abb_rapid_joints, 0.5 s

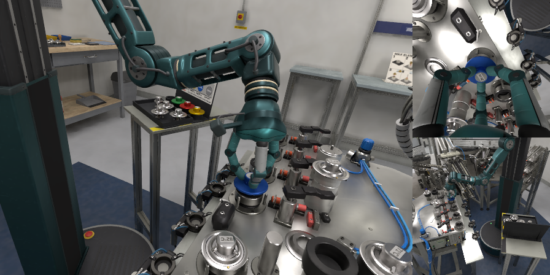R joints 30 28 84 -36 -89 -120, 470 -305 64, 5 -4 -100, 11 99 -4, 22, tips 0 -20 150, 17 10 151, -16 9 151. Torso joints 777. Base. Camera 313 -699 338, 13 89 -43, 99 -9 10
MoveAbsJ [30.2,28.0,83.9,-36.5,-89.1,-120.1], vmax, fine, tool0;
g_MoveTo 21.9;
Set_thumb [0.0,-19.7,150.4];
Set_index [16.7,9.7,151.0];
Set_middle [-16.2,9.4,150.8];
Set_torso [777.1];
Set_base [0.0,0.0,0.0];

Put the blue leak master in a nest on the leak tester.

MoveAbsJ [30.7,30.5,77.5,-35.6,-88.7,-120.0], vmax, fine, tool0;
g_MoveTo 7.5;
Set_thumb [0.0,-1.9,140.8];
Set_index [-3.3,-7.4,137.0];
Set_middle [2.7,-5.6,137.9];
